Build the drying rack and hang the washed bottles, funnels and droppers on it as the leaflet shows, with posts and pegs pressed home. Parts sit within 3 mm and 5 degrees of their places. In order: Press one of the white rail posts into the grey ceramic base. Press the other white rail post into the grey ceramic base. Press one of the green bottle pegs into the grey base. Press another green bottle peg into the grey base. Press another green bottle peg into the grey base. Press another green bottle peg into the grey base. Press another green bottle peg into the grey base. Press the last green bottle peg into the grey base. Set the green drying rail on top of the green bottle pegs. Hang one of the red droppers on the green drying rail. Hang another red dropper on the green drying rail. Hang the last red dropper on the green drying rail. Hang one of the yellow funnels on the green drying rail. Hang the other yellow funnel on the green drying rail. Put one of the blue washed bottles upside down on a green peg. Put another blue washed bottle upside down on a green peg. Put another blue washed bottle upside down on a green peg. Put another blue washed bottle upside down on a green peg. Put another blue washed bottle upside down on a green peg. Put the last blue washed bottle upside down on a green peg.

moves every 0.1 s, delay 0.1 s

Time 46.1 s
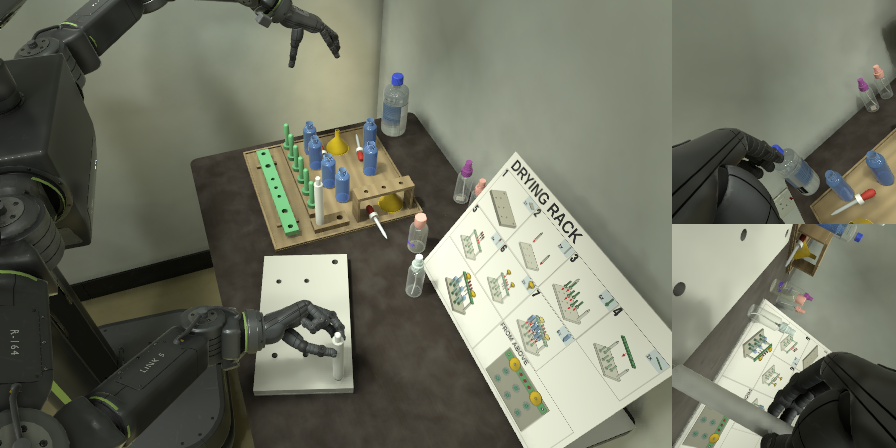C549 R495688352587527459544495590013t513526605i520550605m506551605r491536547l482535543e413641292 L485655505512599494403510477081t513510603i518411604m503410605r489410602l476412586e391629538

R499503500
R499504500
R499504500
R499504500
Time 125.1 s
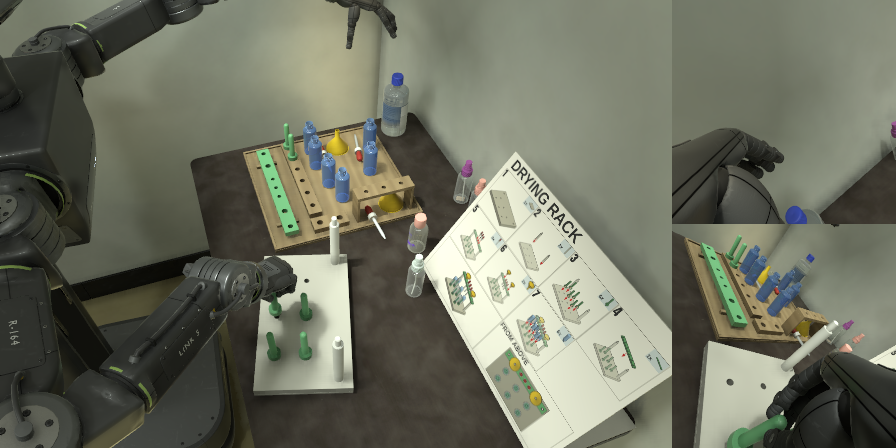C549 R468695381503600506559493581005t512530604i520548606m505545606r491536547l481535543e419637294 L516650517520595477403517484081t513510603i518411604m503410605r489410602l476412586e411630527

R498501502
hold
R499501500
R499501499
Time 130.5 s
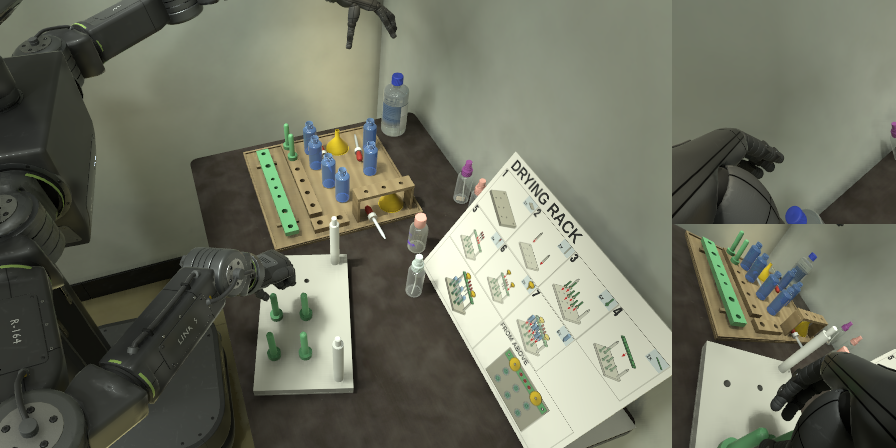C549 R468692383505600503559495580024t512521604i520557606m505558606r491534555l482534550e421637295 L516650517520595477403517484081t513510603i518411604m503410605r489410602l476412586e411630527

R500492547499504501500
R501495556500505501500e558493542
R500497560500505501500e559494550
R499498561500505500500e556495556
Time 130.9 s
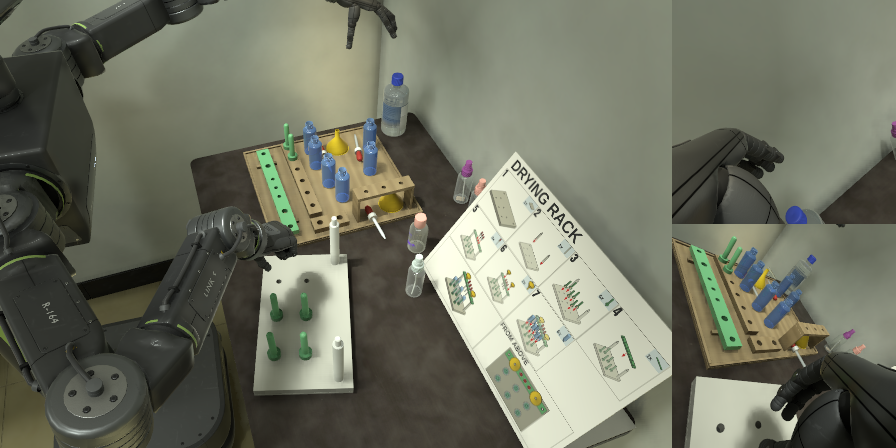C549 R468689398503600501563497578024t512521604i520557606m505558606r491533556l482533550e435635304 L516651517520595477403517484081t513510603i518411604m503410605r489410602l476412586e411630527

R498499562500504500500e551498562
R498499564501504500500e545500564
R499498564501503500500e539502566
R500497564501503500500e532500566
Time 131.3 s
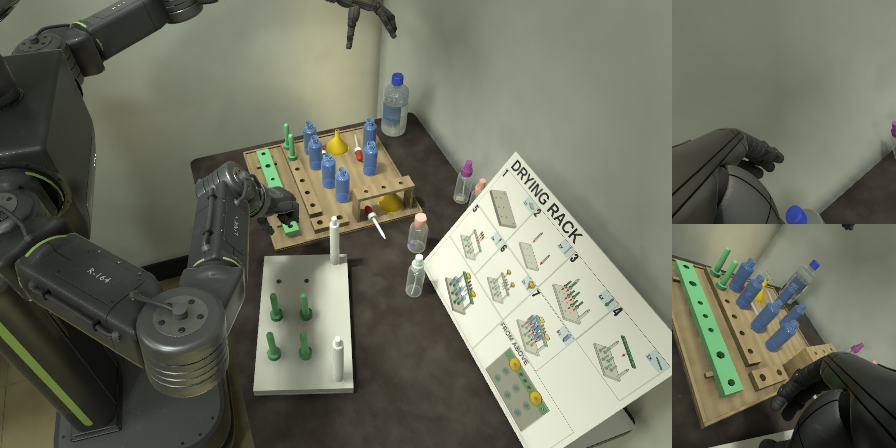C549 R468689419503600501567498574024t512521604i520557606m505558606r491533556l482533550e453634323 L516651517520595477403517484081t513510603i518411604m503410605r489410602l476412586e411630527

R500496563500503500500
R499498562500503500500
R499498562500503500500
R499499562501503500500e509502564
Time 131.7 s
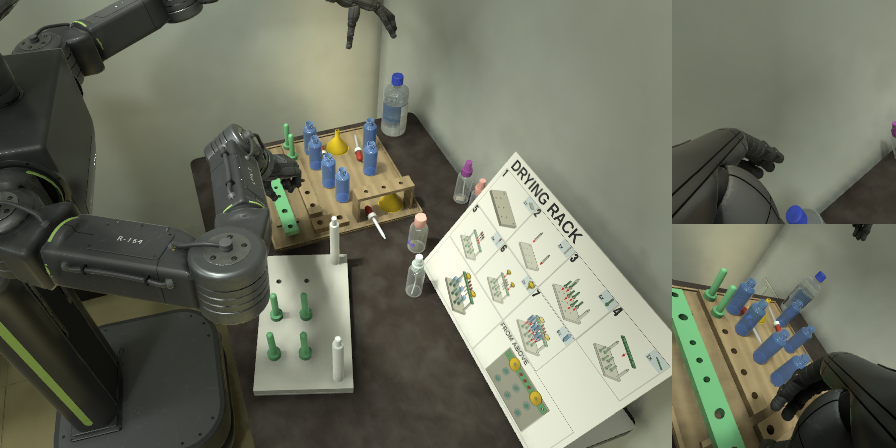C549 R468688440502600500569498572024t512521604i520557606m505558606r491533556l482533550e463634346 L516651517520595477403517484081t513510603i518411604m503410605r489410602l476412586e411629527

R499499561501503500500
R500500562501503500500
R501500562500504500500
R501502561500505501500
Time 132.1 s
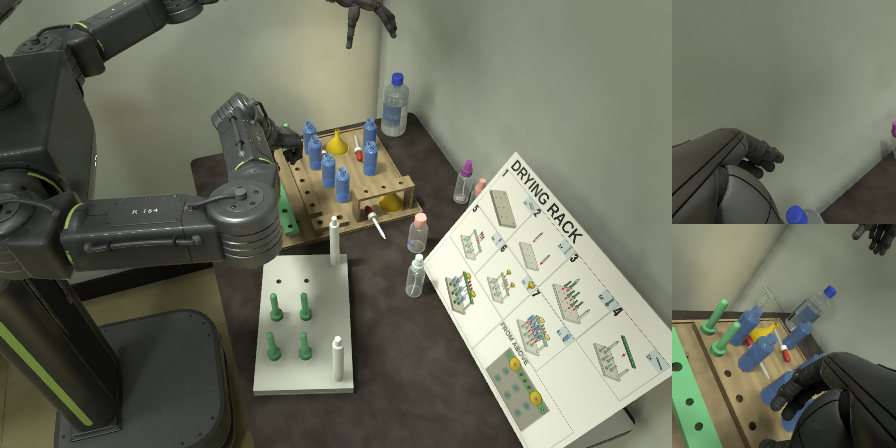C549 R468688462501600500572499570024t512521604i520557606m505558606r491533556l482533550e465635368 L516651517520595477403517484081t513510603i518411604m503410605r489410602l476412586e411630527

R501502559500505501500e487505561
R501502554501505500500e484504556
R501502548501504500500e483504548
R501503538501504500500e484507539
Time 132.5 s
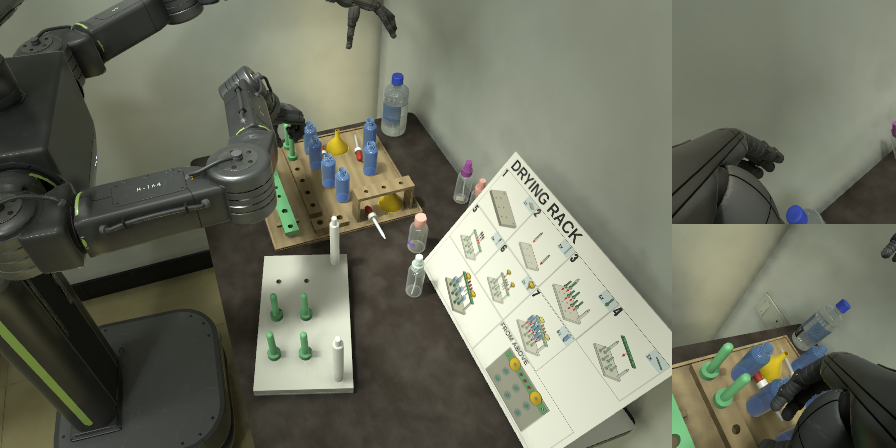C549 R469689481500600499576501565024t512521604i520557606m505558606r491533556l482533550e461636389 L516651517520595476403517484081t513510603i518411604m503410605r489410602l476412586e411630527

R501505528e486511529
R501508518e490515519
R502511510501501499500e493517511
R501515505e495517507
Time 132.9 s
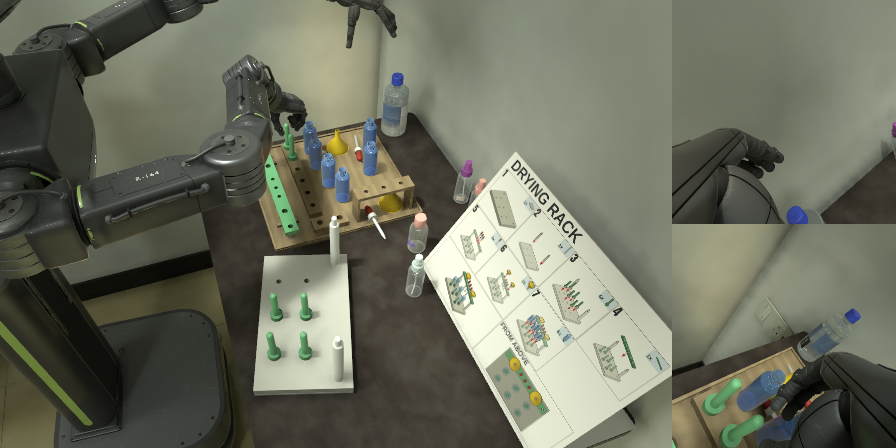C549 R469691491499600499578501563024t512521604i520557606m505558606r491533556l482533550e456639400 L516650517520595476403517484081t513510603i518411604m503410605r489410602l476412586e411629527

R501515503
R500515503
R500515502e496514504
R500511501e496515503
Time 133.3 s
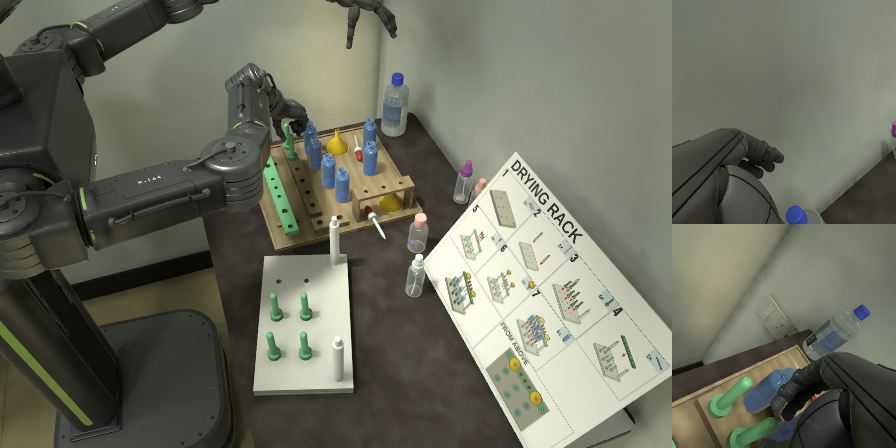C549 R469697493499600500578501563024t512521604i520557606m505558606r491533556l482533550e455644402 L516651517520595476403517484081t513510603i518411604m503410605r489410602l476412586e411630527

R500506500e498510502
hold
hold
hold
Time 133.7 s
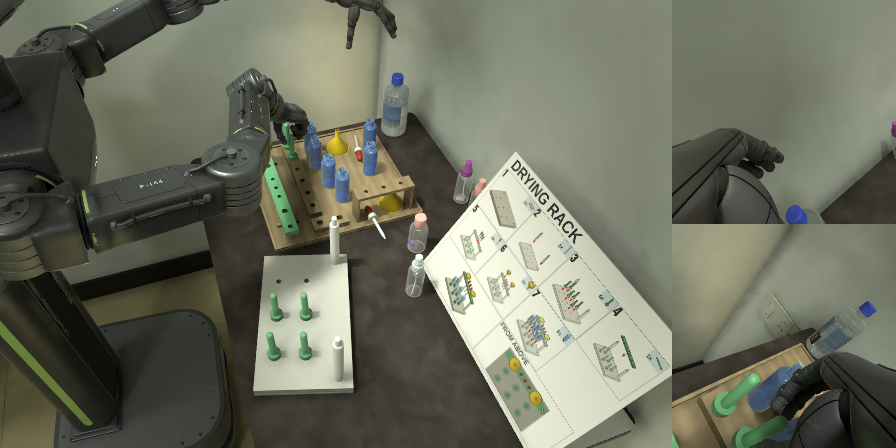C549 R469699494500600500578500563024t512521604i520557606m505558606r491533556l482533550e454647403 L516651517520595476403517484081t513510603i518411604m503410605r489410602l476412586e411630527

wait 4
R500499498
hold
hold
R499499498
hold
hold
Rt500502500i500496499m500496499
Rt500505500i500494499m500494499
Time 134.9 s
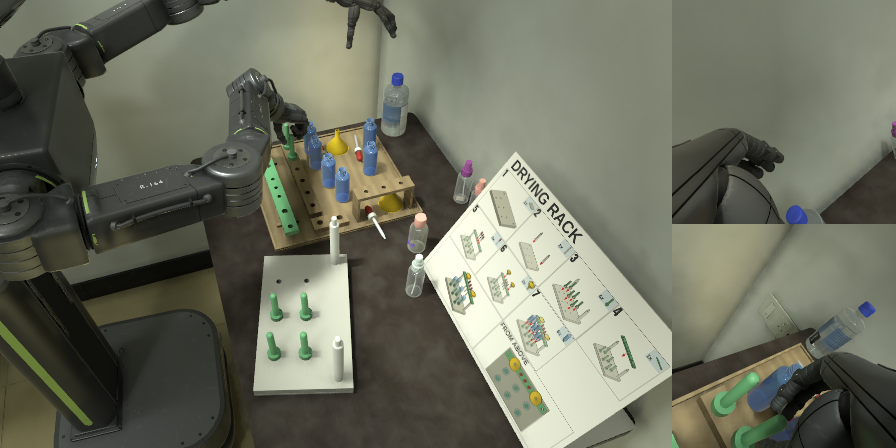C549 R470699493500600500578500563024t512521604i520557606m505558606r491533556l482533550e454647402 L516651517520595476403517484081t513510603i518411604m503410605r489410602l476412586e411630527

Ri500495500
Rt500504500i500497500m500495500
Rt500504500i500496500m500496500
Rt500504500i500496500m500496500
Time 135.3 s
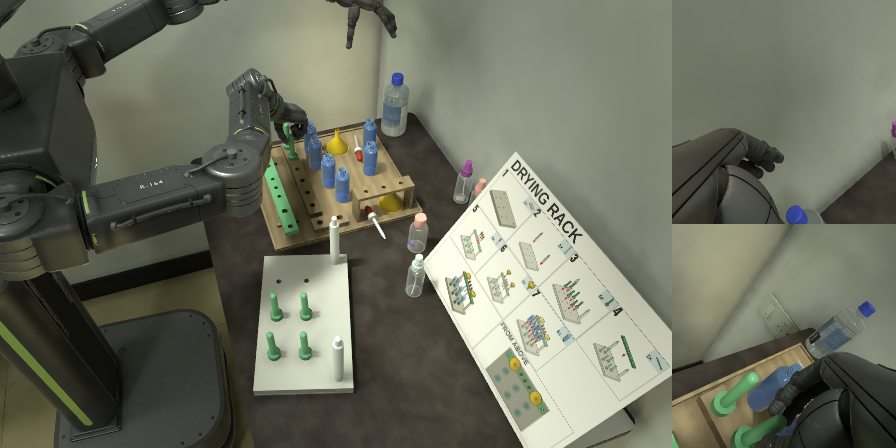C549 R470699493500600500578500563013t513526604i520552605m505552605r491533556l482533550e454647402 L516651517520595476403517484081t513510603i518411604m503410605r489410602l476412586e411630527

Rt500504500i500496500m500495500
Rt500499500i500501500
Rt500501500i500499500m499500500
R499500498t501507498i499497499m500499499l500500499
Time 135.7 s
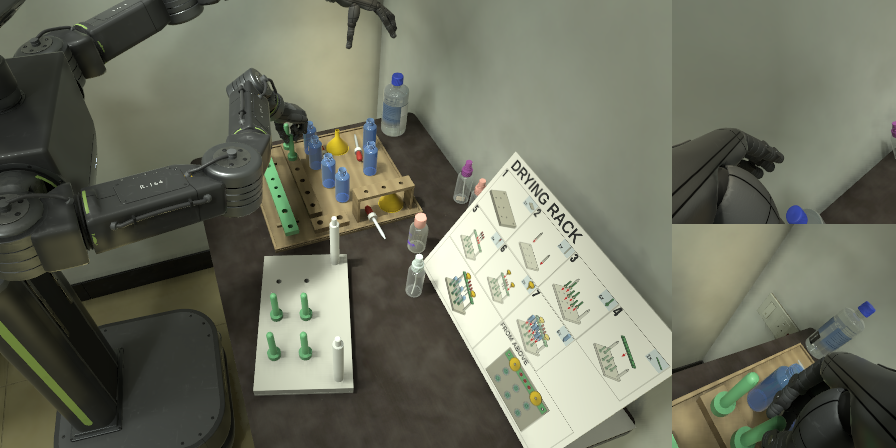C549 R470699493500600500578500563008t512528605i520549605m505547606r491533556l482533550e454647402 L516651517520595476403517484081t513510603i518411604m503410605r489410602l476412586e411630527

Rt501511496i499495498m500498498r500500497l501500498
Rt501508498i499496499
Rt501508498i499495499m500497499l501500498
R499499499m500497499r500500498l500500498
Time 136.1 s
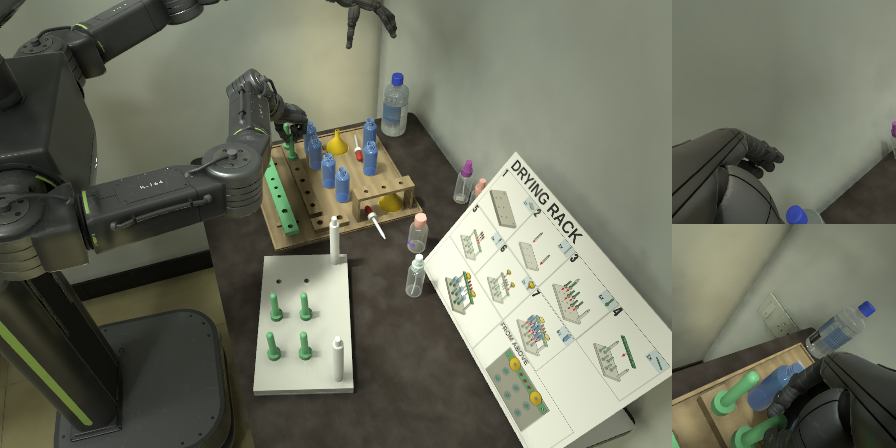C549 R469699493500600500578500563006t513530604i520549605m505547605r491533553l482533548e454647402 L516651517520595476403517484081t513510603i518411604m503410605r489410602l476412586e411630527

Ri499495498r500500498
Rr500500498l500500498
Ri499495498r500500498
Rt501509497m500496498r500500498l501501498
R499497499r500501498
R499494499r500501498l500501498
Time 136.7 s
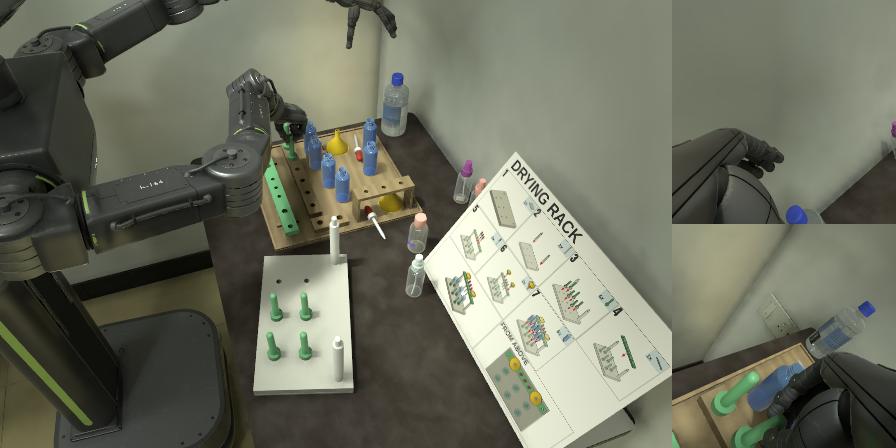C549 R469699493500600500578500563005t513530604i520549605m506547605r492533550l482533545e454647402 L516651517520595476403517484081t513510603i518411604m503410605r489410602l476412586e411630527

R499491499
R499489499t500507498m499497499r500501499
R498487497l500501499
R497485496r500501499
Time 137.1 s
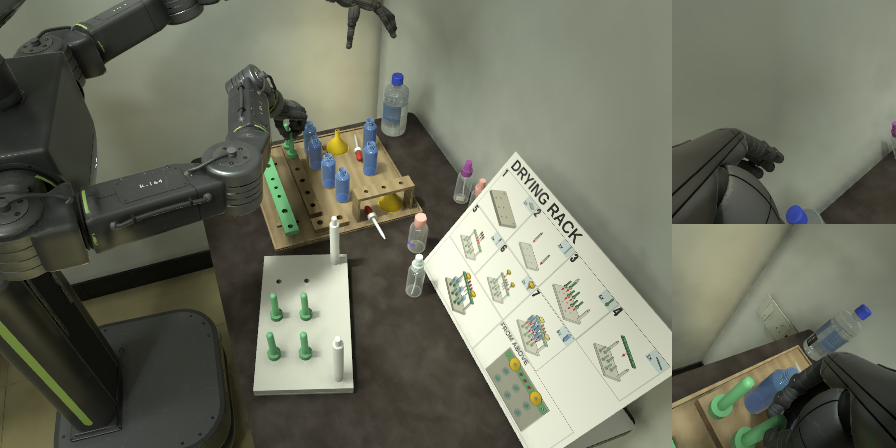C549 R469696493500600500578500563005t512530604i520549605m505547605r492534548l482534543e455646402 L516651517520595476403517484081t513510603i518411604m503410605r489410602l476412586e411630527

R496483492t501507498r500501499
R496480487
R496481477
R497487466501501500500e514489471
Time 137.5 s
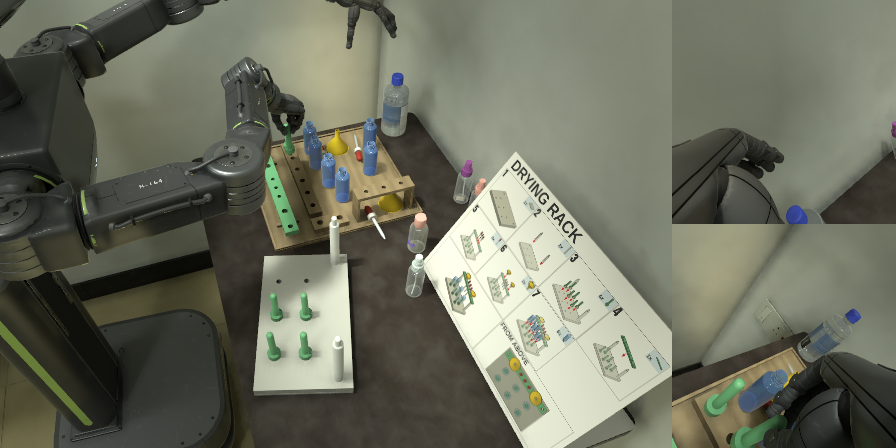C549 R468691491500600500578500563005t512530604i520549605m505547605r492535547l482535543e456643400 L516651517520595476403517484081t513510603i518411604m503410605r489410602l476412586e411630527

R498493455501502499500t501509497m500497498r500501500e517480460
R499497446501502499500t502511496i499494498m500496498e517471453 Le503501498
R499499440501502500500e515475448
R499499439501502500500e512481445
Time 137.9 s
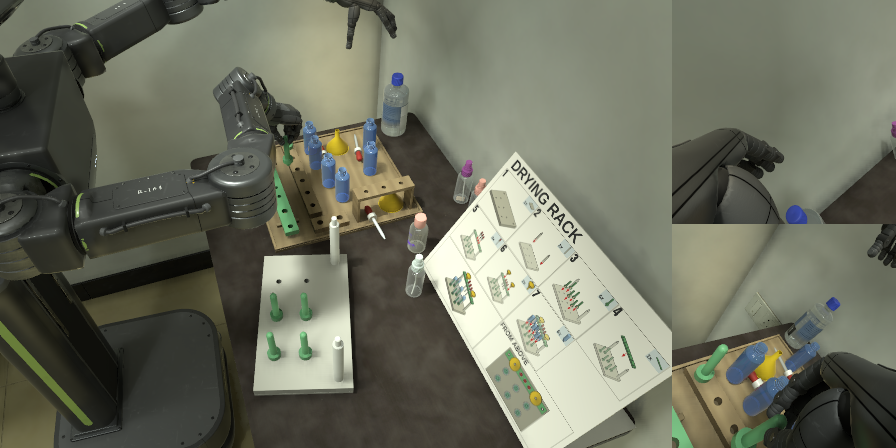C549 R468688476502600502579497561005t512531604i520549605m505547605r492536547l482535543e461638388 L516651517520595476403517484081t513510603i518411604m503410605r489410602l476412586e411630527

R500499439501502500500i499493497e508480445
R502500438501502500500t501510497e504483444
R504501437501502500500e501488440
R505501437501502500500e497495439
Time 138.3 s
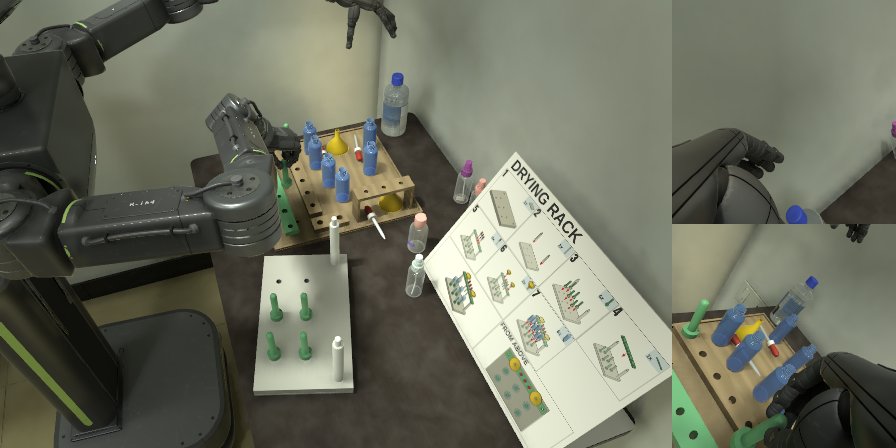C549 R469688456503600504580495559004t512531604i521548605m505547605r492536547l482535543e465631369 L516651517520595476403517484081t513510603i518411604m503410605r489410602l476412586e411630527

R505501437501502500500e493498438
R505501438501502500500e488500438
R506500440501502500500e484501438
R507501440501502500500e479507438
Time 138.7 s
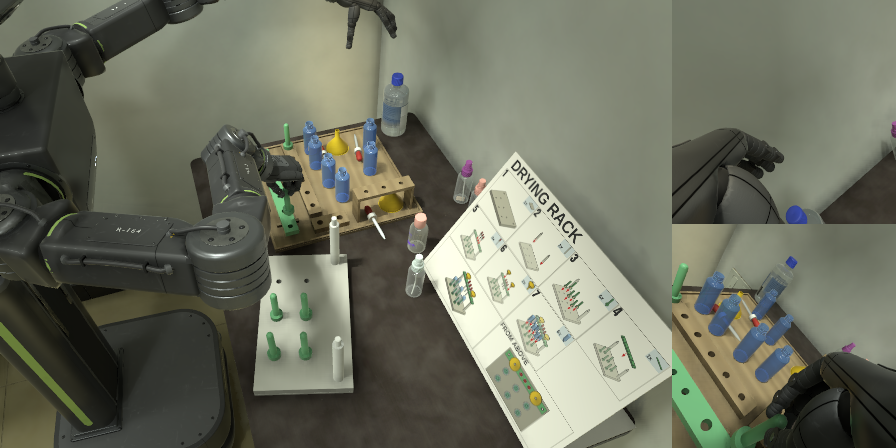C549 R471688435503600506582494557004t512531604i521548605m505546605r492536547l482535543e463629348 L516651517520595476403517484081t513510603i518411604m503410605r489410602l476412586e411630527

R509501442501502500500
R511502444
R514504449
R516506455
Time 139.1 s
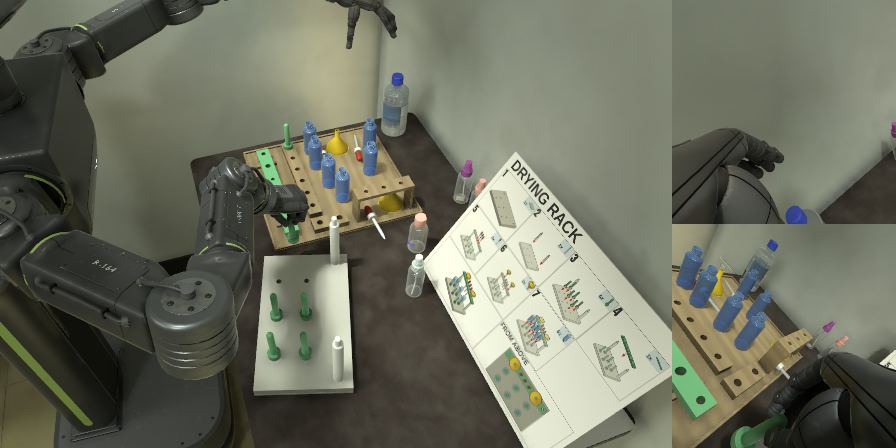C549 R474689416504600508583493556004t512531604i521548605m505546605r492536547l482535543e455631327 L516650517520595476403517484081t513510603i518411604m503410605r489410602l476412586e411630527

R516506462
R514505468
R510505477499501500500e487500483
R506507486e494500492
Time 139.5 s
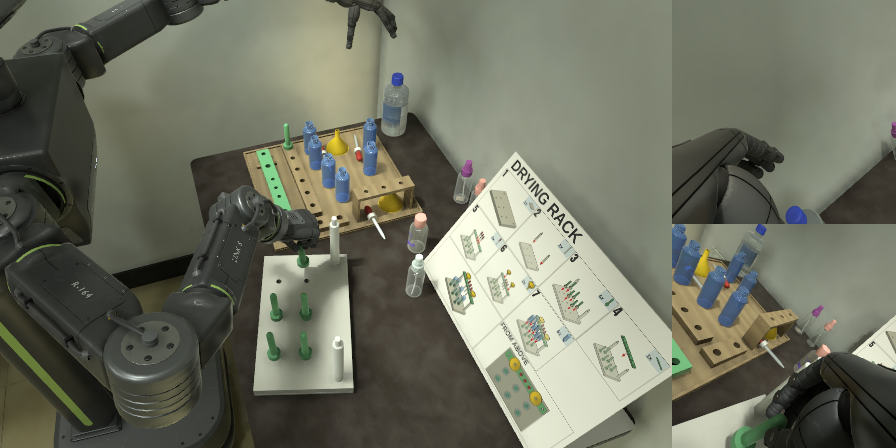C549 R480691404503600507583493556004t512531604i521548605m505546605r492536547l482535543e447633315 L516651517520595476403517484081t513510603i518411604m503410605r489410602l476412586e411630527

R503508493
R501510497
R500508499500500499500
Rt503510496i498493498
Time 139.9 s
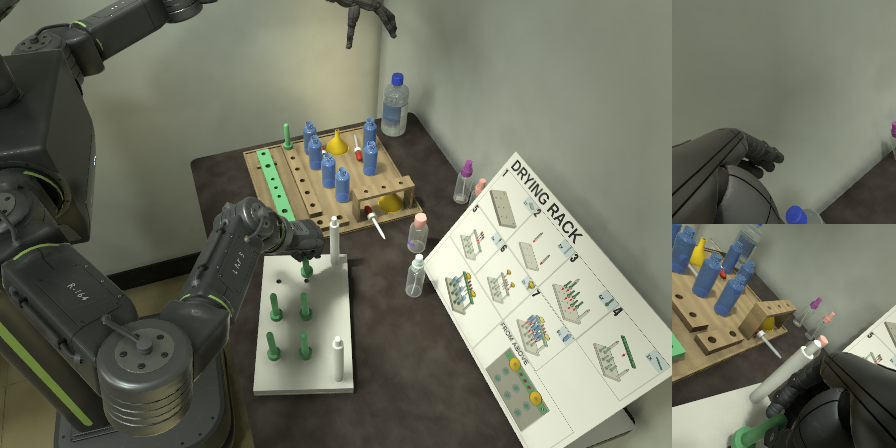C549 R481694401503600507583494555004t512531604i521548605m505546605r492536547l482535543e445634313 L516651517520595477403517484081t513510603i518411604m503410605r489410602l476412586e411629527

hold
hold
hold
hold
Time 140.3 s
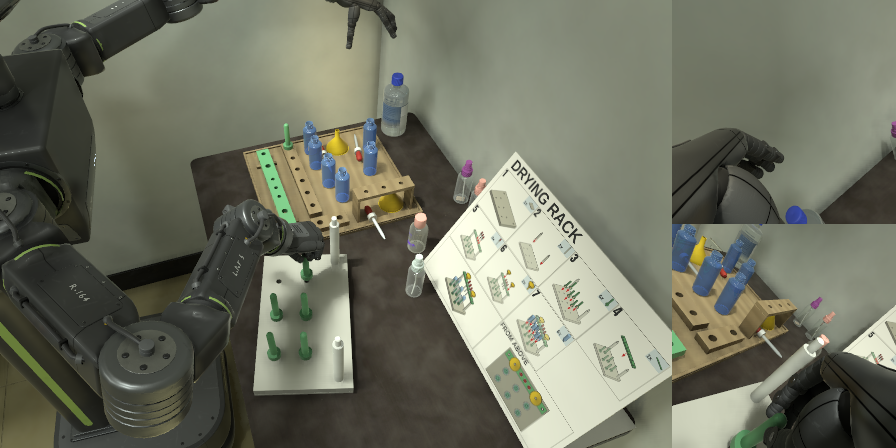C549 R481695401504600507583493555004t513531604i520549605m505546604r492536547l482535543e445634313 L516651517520595477403517484081t513510603i518411604m503410605r489410602l476412586e411629527

hold
R498500501
hold
hold
Rt501509497i498492497
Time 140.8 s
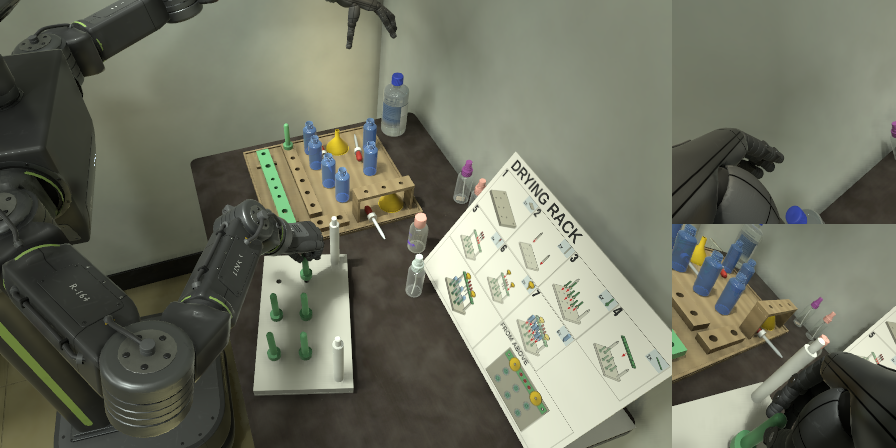C549 R481695402504600507583493555004t513531604i520549605m505546604r492536547l482535543e445635313 L516651517520595477403517484081t513510603i518411604m503410605r489410602l476412586e411629527

hold
hold
R500500499501500500500
R500501499
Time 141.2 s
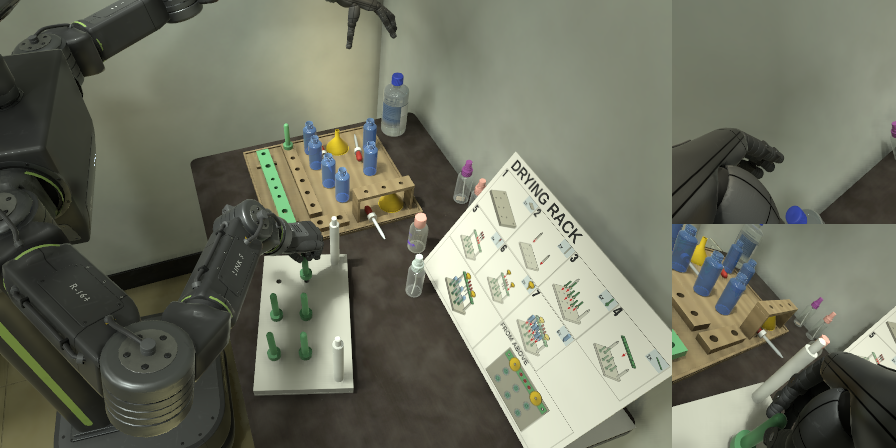C549 R481695402504600507583493555004t513531604i520549605m505546604r492536547l482535543e445635313 L516651517520595477403517484081t513510603i518411604m503410605r489410602l476412586e411629527

R500502499
R499502499
hold
hold
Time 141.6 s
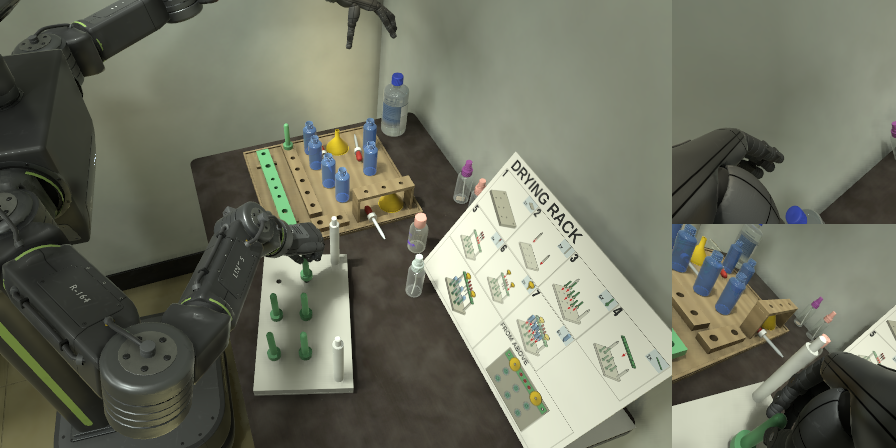C549 R481696401504600508583492555004t513531604i520549605m505546604r492536547l482535543e445635313 L516651517520595477403517484081t513510603i518411604m503410605r489410602l476412586e411629527

R499501500
R499502500
R500503500
R500503500
hold
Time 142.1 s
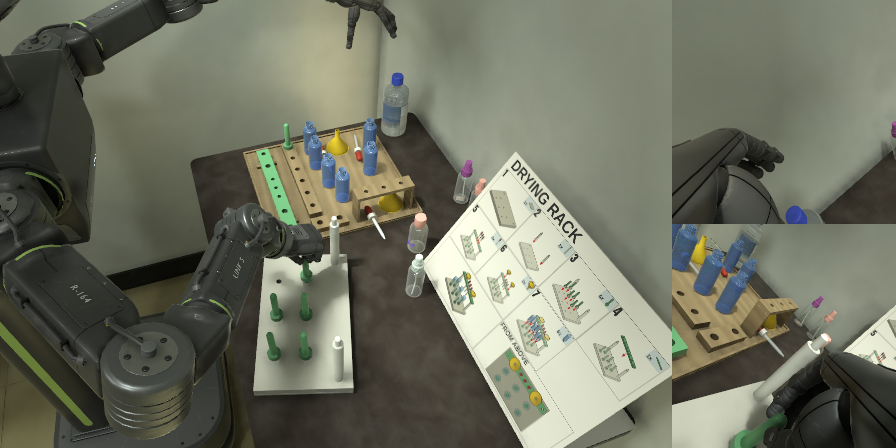C549 R481696401504600508583492555004t513531604i520549605m505546604r492536547l482535543e445635313 L516651517520595477403517484081t513510603i518411604m503410605r489410602l476412586e411629527

R499502499
R499501499
hold
hold
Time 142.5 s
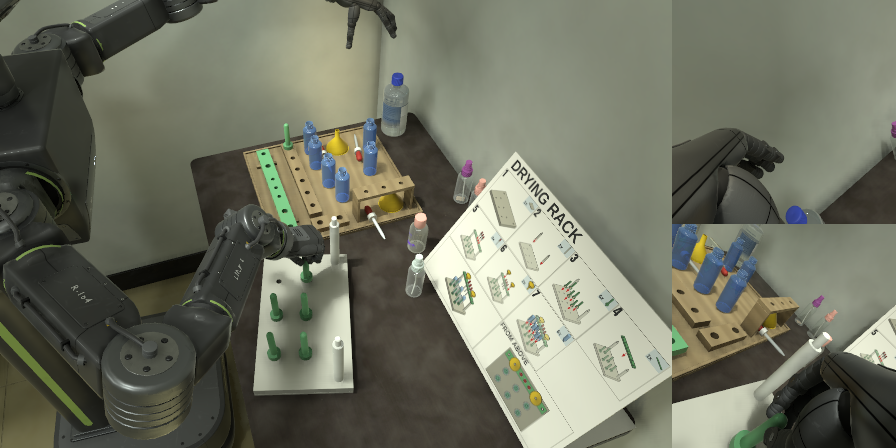C549 R481697401504600508583492555004t513531604i520548605m505546604r492536547l482535543e445636313 L516650517520595477403517484081t513510603i518411604m503410605r489410602l476412586e411629527

R499502500
R499504500
R498506500t500509497i498491497m500498499
R498506500
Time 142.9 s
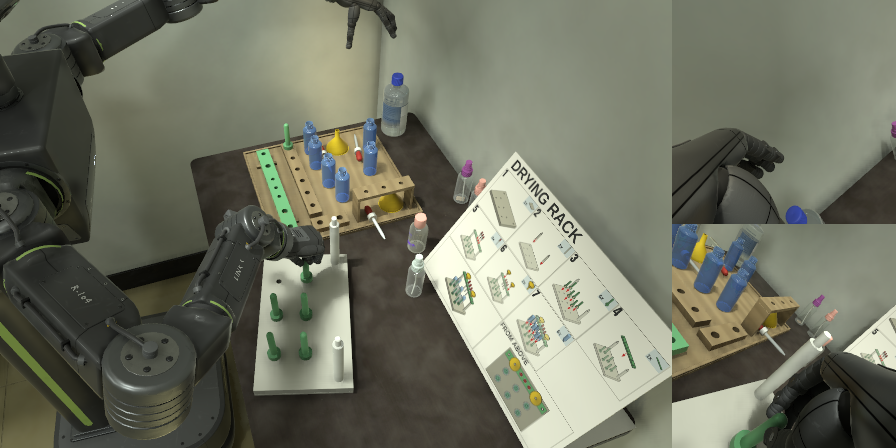C549 R481698401504600508583492555004t513531604i520548605m505546604r492536547l482535543e445636313 L516650517520595477403517484081t513510603i518411604m503410605r489410602l476412586e411629527

R499506500
R499506500
R500507499
R500508499
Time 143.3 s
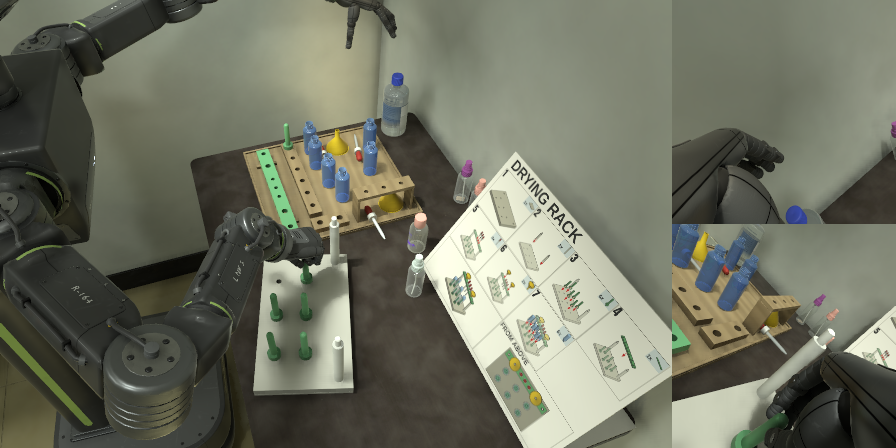C549 R481699402504600508583492555004t512531604i520548605m505546604r492536547l482535543e445637313 L515650517520595477403517484081t513510603i518411604m503410605r489410602l476412586e411629527

hold
R499506499
R499505499
hold
hold
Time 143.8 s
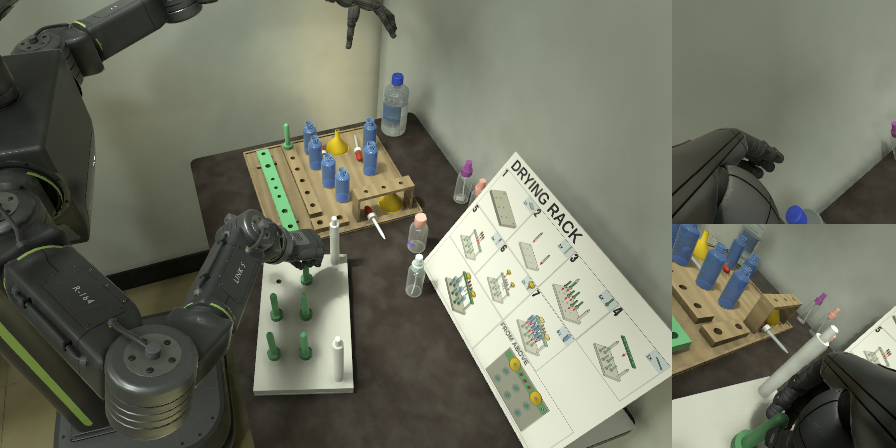C549 R481700401504600508583492555004t512531604i520548605m505546604r492536547l482535543e445637313 L515650517520595477403517484081t513510603i518411604m503410605r489410602l476412586e411629527

R499502500
R499500500
R499498500
R499497500
R499497500
R499496500t502509498m500497499
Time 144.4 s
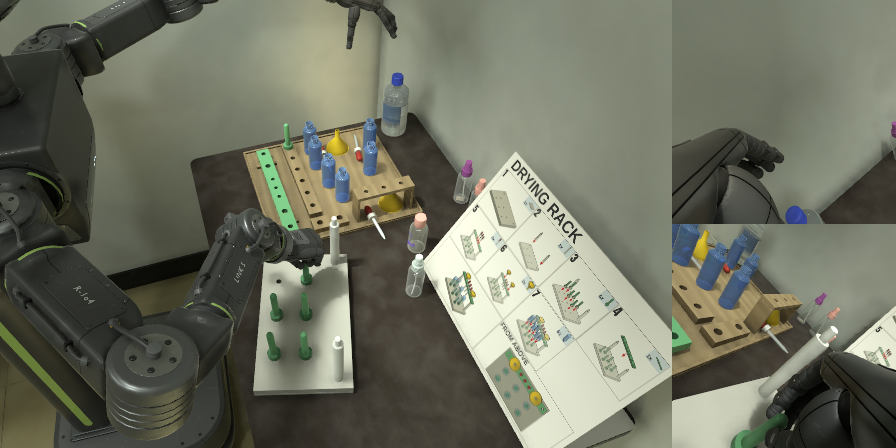C549 R481699402504600508583492555004t512531604i520548605m505547605r492536547l482535543e445637313 L516651517520595477403517484081t513510603i518411604m503410605r489410602l476412586e411629527

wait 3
Rt502507498i499493498m500498499
Rt501502499i499498499m500499499
Rt500499500i500501500m500501500
Rt500499500i500501500
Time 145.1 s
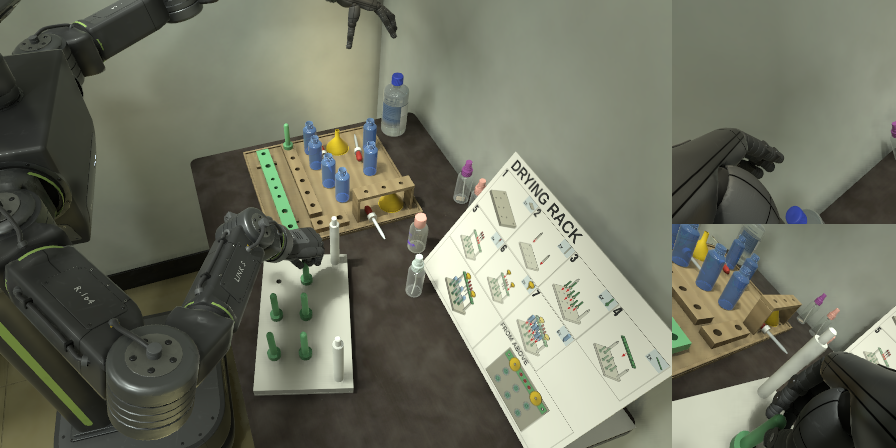C549 R481699402504600508583493555005t512530604i520548606m505547605r492536547l482535543e445637313 L516650517520595477403517484081t513510603i518411604m503410605r489410602l476412586e411629527

Rt500499500i500502500m500502500
Rt500498500i500502500m500503500
Rt500495500i500506500m500507500r500499501l500499501
Rt501493500i500507500m500509500r500500503
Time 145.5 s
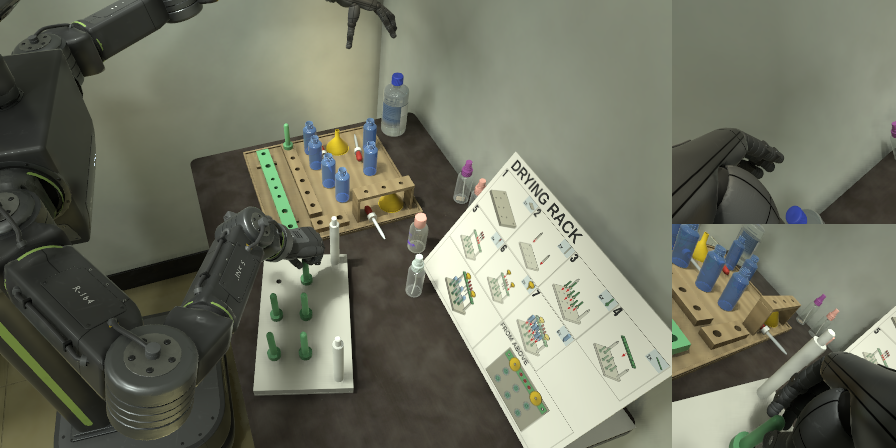C549 R481698402504600508583492555010t512528605i520551606m505549605r492536547l482535543e445637313 L516650517520595477403517484081t513510603i518411604m503410605r489410602l476412586e411629527

Rr500500504l500499504
Rm500503500r500499502
Rr500498504
Rr500499504l501499503
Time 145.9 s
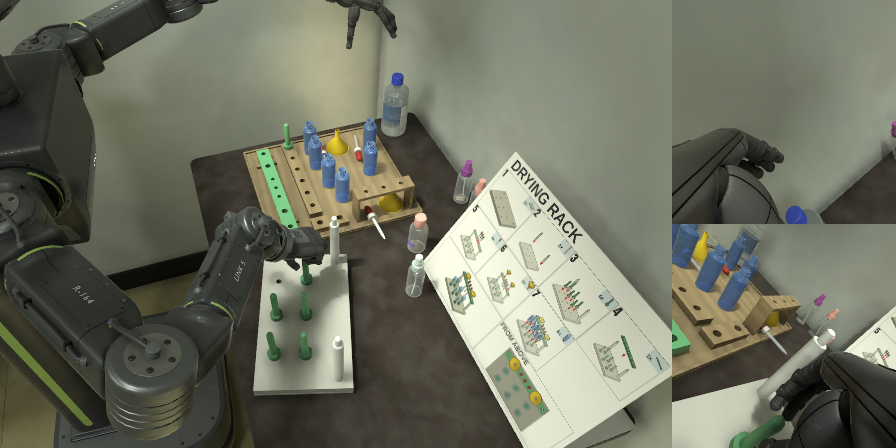C549 R481698402504600508583492555024t513521605i520557606m505558605r492536551l482534546e445637313 L516651517520595477403517484081t513510603i518411604m503410605r489410602l476412586e411629527

R499499500r500499504
R499495500
R499490499l500500501
R499483499l500500501
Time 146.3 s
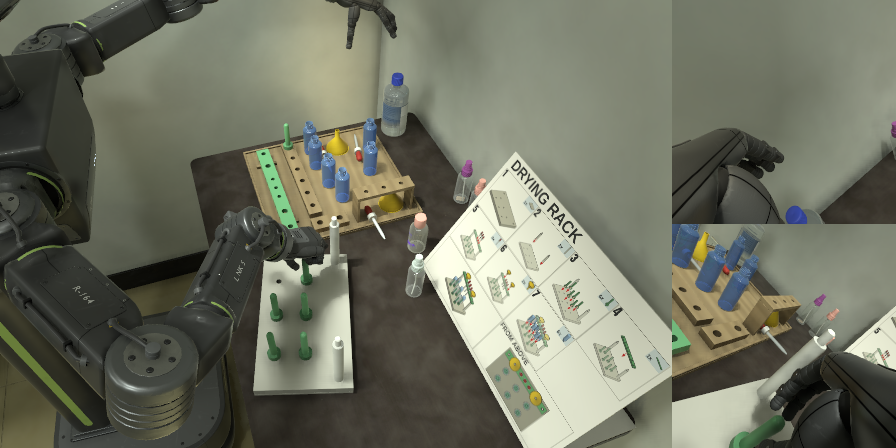C549 R481698402504600508583492555024t513521605i520558606m505558605r492534555l482533549e445637313 L516651517520595477403517484081t513510603i518411604m503410605r489410602l476412586e411629527

R498478501e500487500 Le502500498
R494478509500498500500
R490482520499496501500
R484487534498493501500
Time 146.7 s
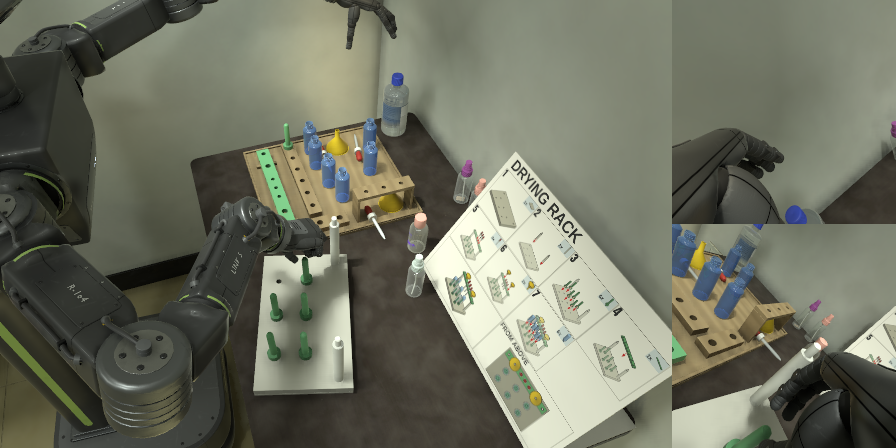C549 R480692402504600508583492556024t513521605i520558606m505558605r492534555l482533550e445633313 L516651517520595477403517484081t513510603i518411604m503410605r489410602l476412586e411629527

R481491545498491501500
R480494552498491501500
R482496556499493501500e530494551
R485497557499494500500e528495557
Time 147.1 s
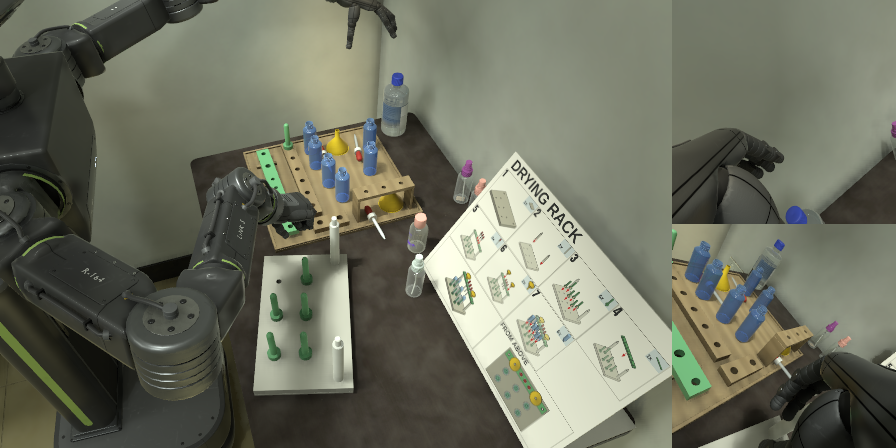C549 R475688415502600506578495563024t513521605i520558606m505558605r492534555l482533550e453631323 L516651517520595477403517484081t513510603i518411604m503410605r489410602l476412586e411629527

R488498557499495500500e524496559
R490498557499496500500e520498559
R491499558500497500500e516500559
R493499558500497500500e512501559 Le503503498
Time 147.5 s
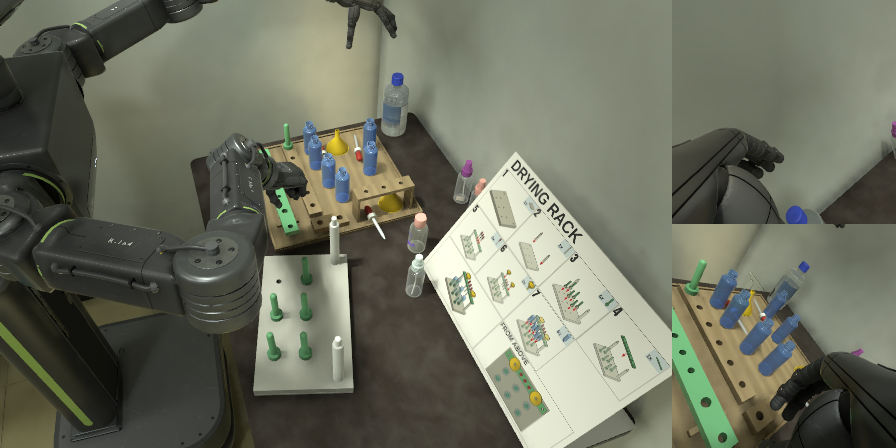C549 R471688435501600504574497568024t513521605i520558606m505558605r492534555l482533550e462629343 L516651517520595477403517484081t513510603i518411604m503410605r489410602l476412586e411629527

R494500558500496500500e508502557
R494500558500496500500e504504556
R493501558500496500500e500504557
R493502559500496499500e496506557
